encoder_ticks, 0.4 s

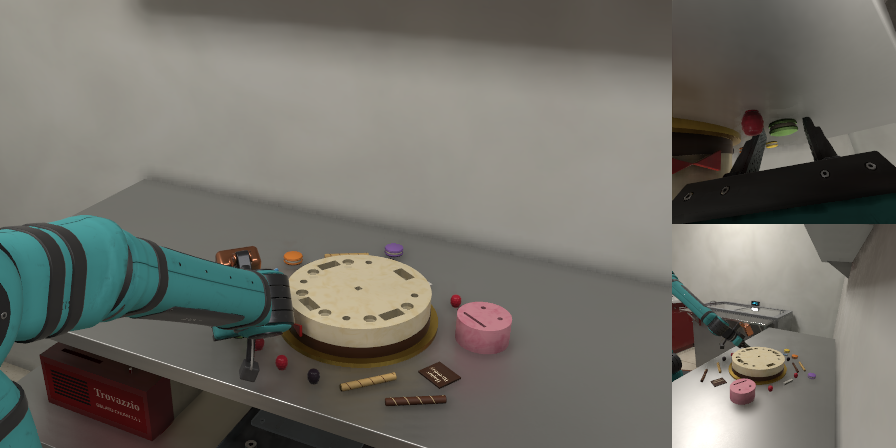R joints 0 -13 136 66 35 -94, 583 114 818, 56 52 -65, -68 73 0, 51. Camera -293 -430 1489, 83 35 -43, 39 -92 1
2051,1904,3600,2804,2441,984,51

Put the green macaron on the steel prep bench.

2045,1880,3558,2673,2453,1142,51
